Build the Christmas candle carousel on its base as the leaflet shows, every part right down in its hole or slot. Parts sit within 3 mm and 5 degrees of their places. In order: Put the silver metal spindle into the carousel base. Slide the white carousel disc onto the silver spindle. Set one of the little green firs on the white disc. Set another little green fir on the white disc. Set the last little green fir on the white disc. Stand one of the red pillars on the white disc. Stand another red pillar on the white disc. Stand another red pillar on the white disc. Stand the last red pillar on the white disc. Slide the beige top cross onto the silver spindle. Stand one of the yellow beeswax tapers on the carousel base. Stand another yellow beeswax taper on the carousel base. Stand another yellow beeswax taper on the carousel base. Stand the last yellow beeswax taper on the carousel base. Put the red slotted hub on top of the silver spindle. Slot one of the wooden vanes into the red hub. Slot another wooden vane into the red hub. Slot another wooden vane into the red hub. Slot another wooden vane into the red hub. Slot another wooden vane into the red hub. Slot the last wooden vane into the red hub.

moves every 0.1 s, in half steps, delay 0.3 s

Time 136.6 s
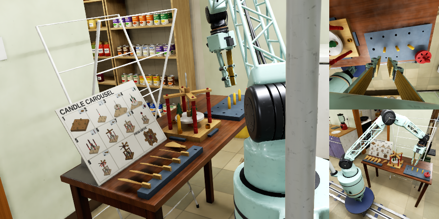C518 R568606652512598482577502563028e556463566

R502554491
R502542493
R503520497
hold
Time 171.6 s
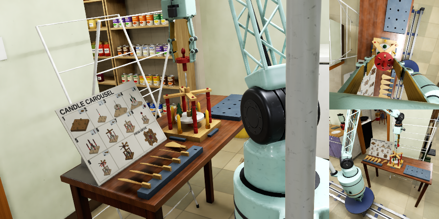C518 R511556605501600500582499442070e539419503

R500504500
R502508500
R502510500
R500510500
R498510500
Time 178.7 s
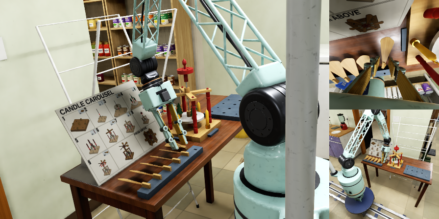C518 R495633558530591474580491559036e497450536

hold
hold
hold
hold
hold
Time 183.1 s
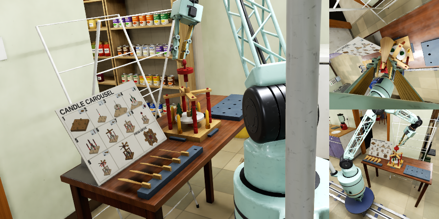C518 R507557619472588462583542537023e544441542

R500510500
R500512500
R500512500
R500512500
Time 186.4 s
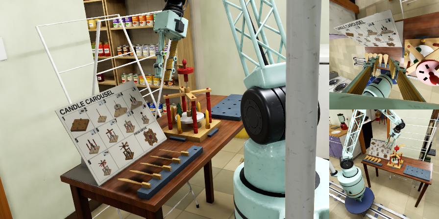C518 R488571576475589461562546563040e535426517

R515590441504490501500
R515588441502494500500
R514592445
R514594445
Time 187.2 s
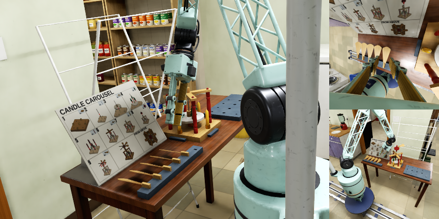C518 R493609551475588460552547571043e531433527

R492546477
R492534483
R496516493
R500506498
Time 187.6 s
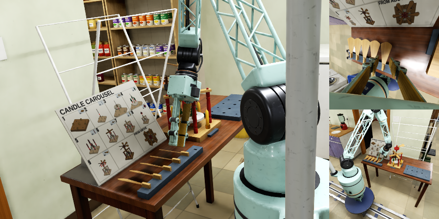C518 R494627541476588460552547571043e525442539

hold
hold
hold
R500500500500500500460
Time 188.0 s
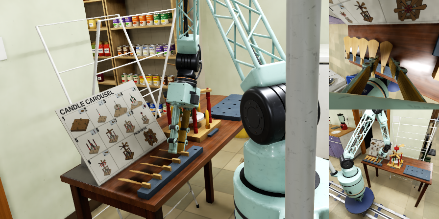C518 R493631539476589460552546572043e524443540

R500500500500500500460
R500500500500500500460
R500500500500500500460
hold
hold
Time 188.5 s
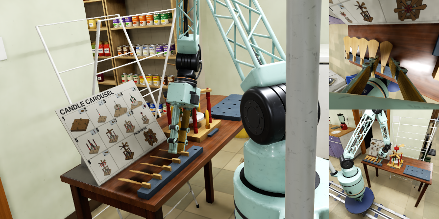C518 R493631539476589461553546572036e524443540

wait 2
R500482500
R500462502
R503440503502506500500
R508426508500512500500
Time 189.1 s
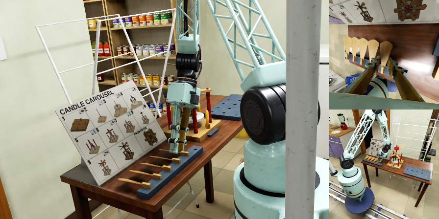C518 R493631539476589460552546572029e524442539

R523412517498520500500
R535408527498526500500
R547408534498532500500
R553412541498534500500
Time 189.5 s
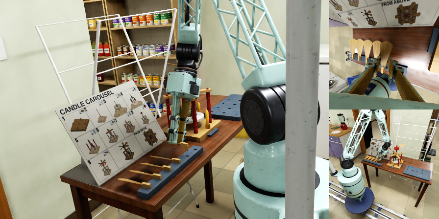C518 R494617541474589464557545569029e532431524

R560418545498536500500
R565424546498538500500
R567432550500538500500
R568442554500538498500
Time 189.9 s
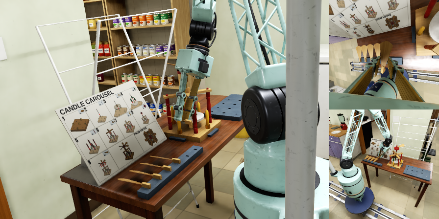C518 R505597549465589471572545553029e546421508

R568450562500538498500
R563456567500538498500
R557460575500538498500
R548462581501538498500
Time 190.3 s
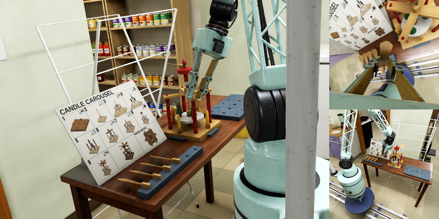C518 R519582559457589483584546529029e556416498

R539460587501538498500
R530456592501540498500
R523456595504540499500
R517454599504540499500
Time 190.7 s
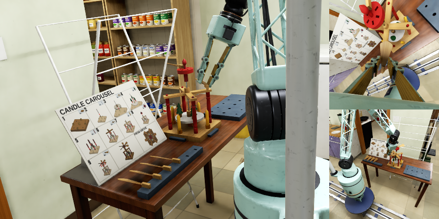C518 R531573576455589494589546505029e561416496

R512454602504540501500
R504454602506540501500
R493454598506536501500
R482458589506532501500
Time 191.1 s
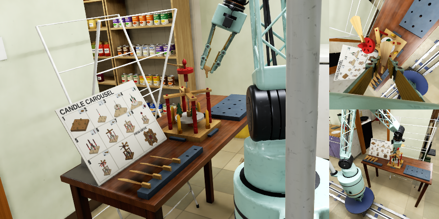C518 R536563596456590507587544479029e562416497

R471470569504526501500
R459480545504522501500
R452496522506518501500
R451510503504516501500
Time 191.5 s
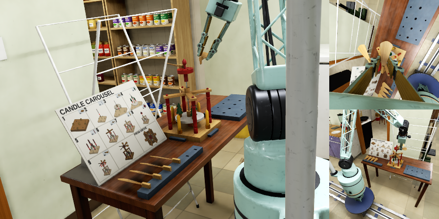C518 R535555613459590517581544460029e561417499

R464522496502512501500
R481526496502506501500
R494518499
R500506498
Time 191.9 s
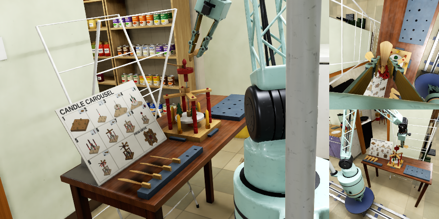C518 R524554619462589524574545449029e556416498

hold
hold
hold
hold
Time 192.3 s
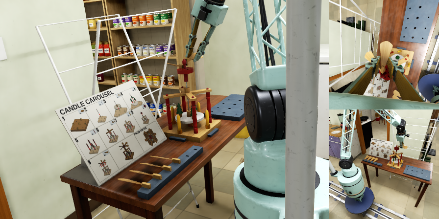C518 R523557618462589526573546449029e555416498

R500504500498500499500
R500508500496500499500
R500510500
R500512500498500500500
R500512498
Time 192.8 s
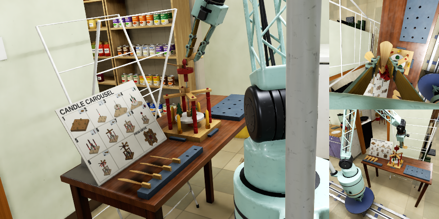C518 R523557618462589525573545448029e555417499

R500512500
R500510500
R500512500
R500512500
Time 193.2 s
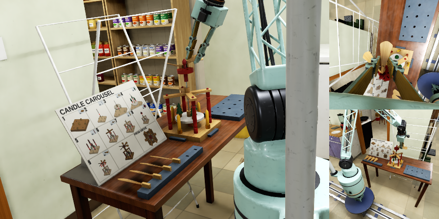C518 R523560618462590523573544448029e555418501

R500510500
R500510500
R500508500
hold
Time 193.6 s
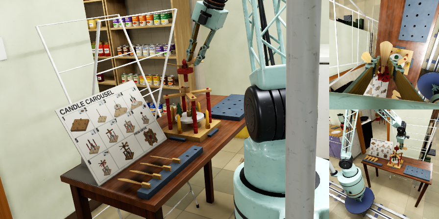C518 R523562618462590523573544448029e555418503

hold
hold
R500500500500500500515
R500500500500500500514
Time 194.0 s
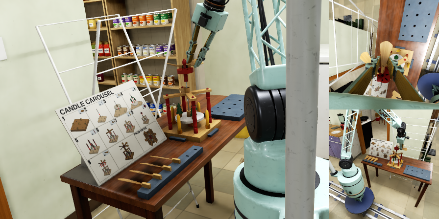C518 R523564618462590523573544448029e555418503

hold
hold
hold
hold
hold
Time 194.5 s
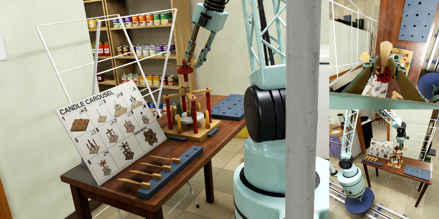C518 R523564618462590523573544448043e555418503

hold
R507486494
R512470489500498500500
R516456472500492500500
R514458456500484500500
R508462430500478500500
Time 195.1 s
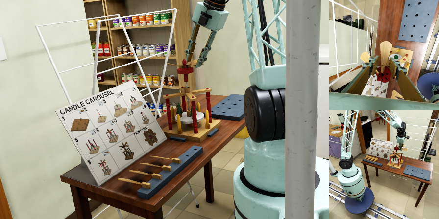C518 R524562618462590523573544448044e555418502

R501472409498472500500
R494490397498468499500
R487508396496464499500
R476526399496462499500
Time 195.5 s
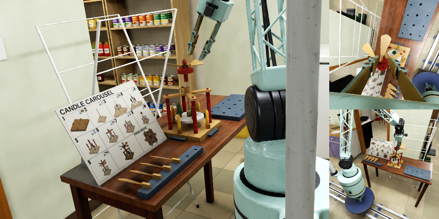C518 R526553606460589520579545458044e557414492

R471538404494462499500
R465546412494460499500
R462550419494460499500
R459554423496460501500
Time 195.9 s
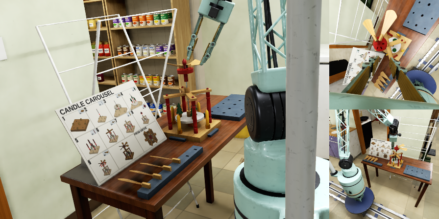C518 R523556584457590510587544479044e557411480

R458556426496460501500
R455558431496462499500
R454558435496462499505
R455562439496462501500
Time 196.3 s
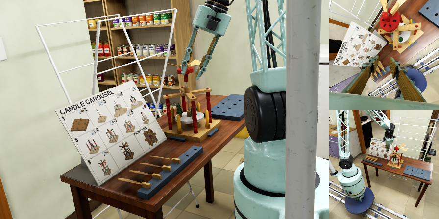C518 R513568565456590495589544508044e554412483

R454566443496462501500
R454572445498462500497
R454576447498462500500
R457582451499462502500
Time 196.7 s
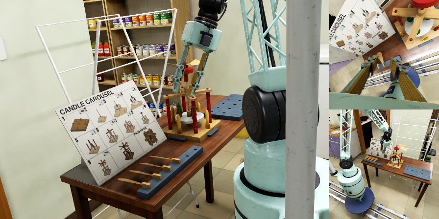C518 R505579553460590483585543529048e550413489

R458586454499464502500
R461590458500466500500
R462592462500468500500
R465592465500470502500
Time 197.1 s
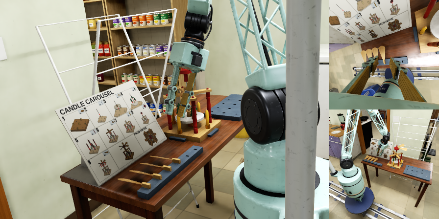C518 R494599541467590470572544554045e537421508

R470590470500472502500
R475578473500480502500
R482564478502488501500
R490546482
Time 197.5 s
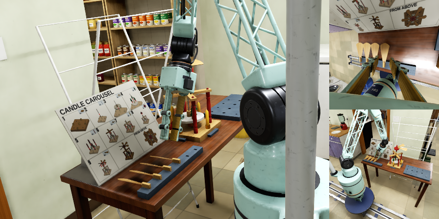C518 R487617534475589463559544567045e526430521

R492532485
R496516493
hold
hold
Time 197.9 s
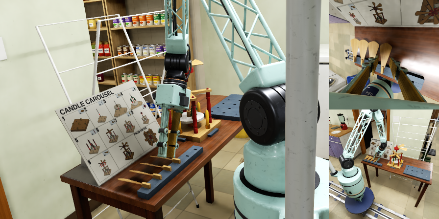C518 R483630528478589461553545572045e515441533

hold
hold
R500500500500500500460
R500500500500500500460
R500500500500500500460
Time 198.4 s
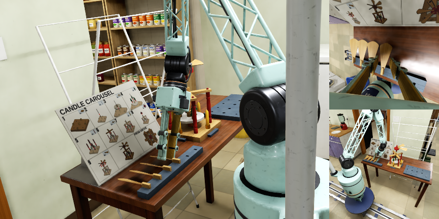C518 R483631528477590462553544572045e515441533

hold
R500500500500500500465
hold
hold
hold
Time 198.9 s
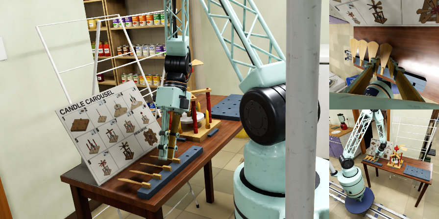C518 R483631528477590462553544572032e515441533

R500484500
R500464500
R499444502
R498434511
R498422527
R497414546
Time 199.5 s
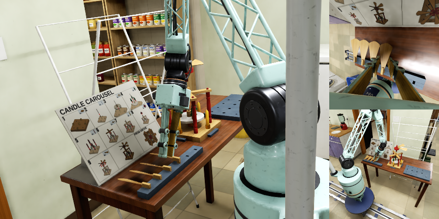C518 R483625528477590463553544573032e517435526

R496414561496498499500
R492420570496496499500
R488426577498492500500
R486428577499486502500
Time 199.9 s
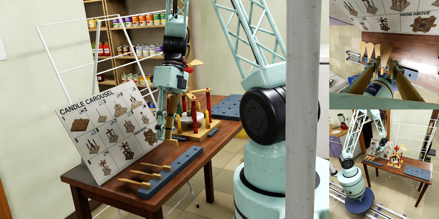C518 R482608535477590463553543573032e524427515

R485430582499482502500
R485432584499482502500
R485436584499482502500
R487436585499480502500
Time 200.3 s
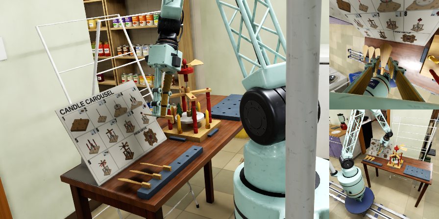C518 R480593550479590461549544575032e526426513

R492436586499478502500
R496436585499480502500
R502438586499480502500
R510440586498480500500
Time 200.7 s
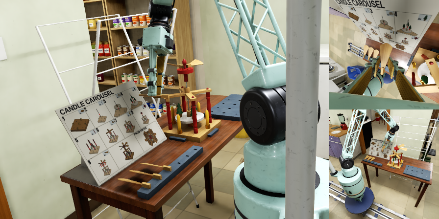C518 R477578568484589458537545582032e525428518

R519442588498480500500
R527444586499480502500
R538456583499482502500
R549468575498484500500
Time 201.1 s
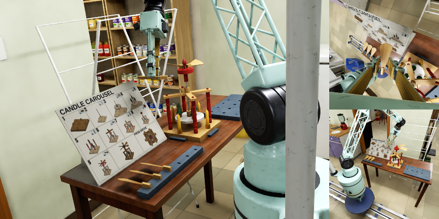C518 R478562588491589455522546586032e523435528

R549488560498486500500
R545504543500490498500
R530520524500494498500
R515526511
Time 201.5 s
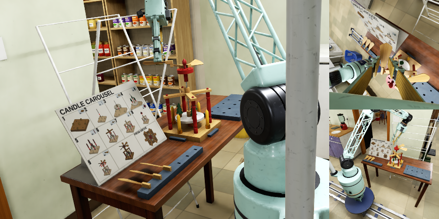C518 R487553605495588454510547588032e526441538

R505520505
hold
hold
hold
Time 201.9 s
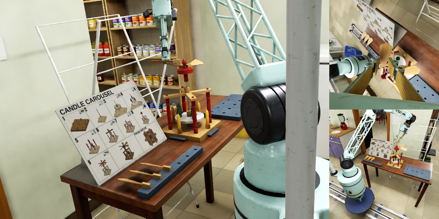C518 R492557609497588453507548588032e526444542

R500500500
hold
hold
R500502500501498498500
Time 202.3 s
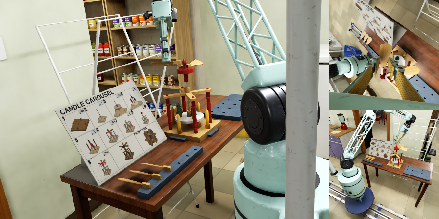C518 R492557609497588453507547588032e526444542

R500506500501498496500
R498510499501498494500
R500512500501498496500
R500512500
R500512500
R500512498
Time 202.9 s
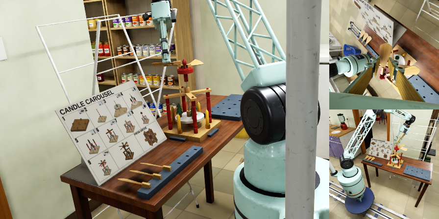C518 R492558609500589454507546588032e525445542

R500510498
R500510500
R500512500
R500512500
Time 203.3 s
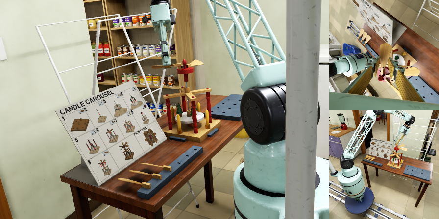C518 R492561609501589454507546588032e524445542

R500508500
R500504500
hold
hold
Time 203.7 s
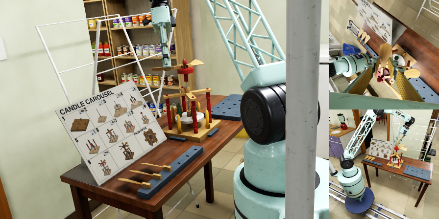C518 R492563609501589454507546589032e524446543

R500500500500500500515
R500500500500500500513
hold
hold
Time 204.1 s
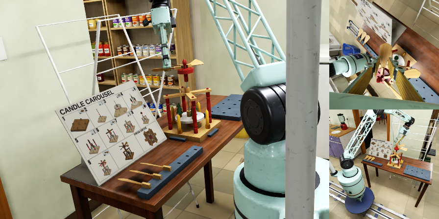C518 R492564609501589454507546589033e524446543

hold
hold
R500486508
R498470511
R491460498
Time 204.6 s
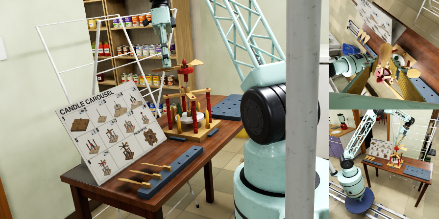C518 R492564609501589454507546589045e524446543

R482456478
R478458450
R476464427
R476482409
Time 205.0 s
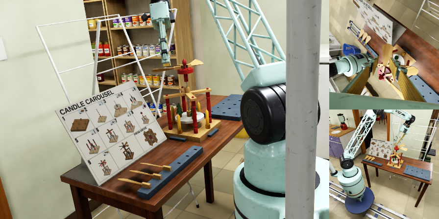C518 R491556608501589454507546589045e524443540

R475500397
R477522396498506499500
R480538400497510497500
R482554408497514495500
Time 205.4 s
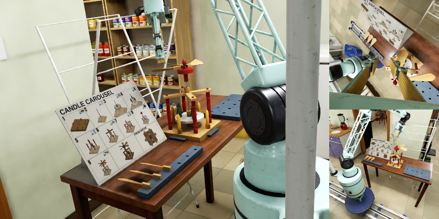C518 R485552590501589455507545589045e524433525

R485564411496516493500
R487572419496516493500
R485578421496518493503
R486582425496518493503
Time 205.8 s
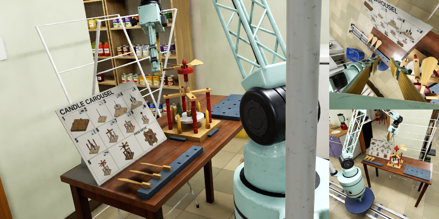C518 R481563569501589454518546587045e522428516

R489582429496518493503
R490584431498518492497
R492584432499518494500
R492584432499518494500
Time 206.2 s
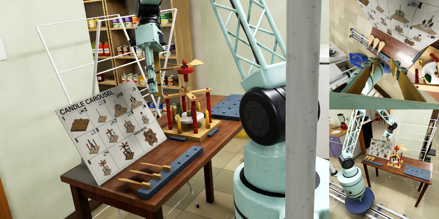C518 R478580552500587451531547583048e518429515

R492586432501518494500
R490588432501516494500
R495586435501514494500
R495586437499512496500
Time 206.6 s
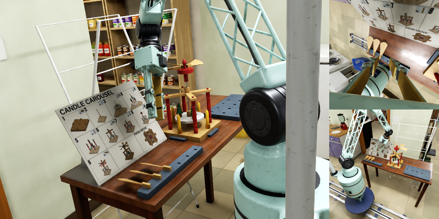C518 R476600537499586449545546577043e512432518

R496582439500508500500
R496574448
R498562459
R500544473
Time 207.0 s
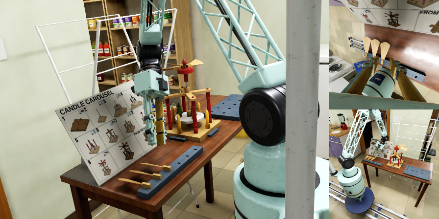C518 R475616525499585448552545572043e505437523

R499532480
R500516490502500500500
R500504498
hold
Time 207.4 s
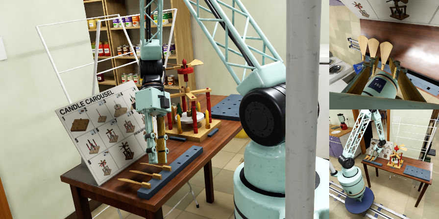C518 R475629516498586448553545572043e497445529

R500500500
hold
hold
R500500502499502502500
R500500502499502504460
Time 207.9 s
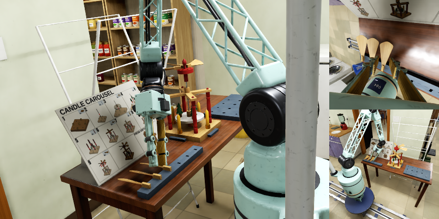C518 R475630516498586449553544572043e497445529

R500502502499502502460
R500500498498500500460
R500500500500500500467
hold
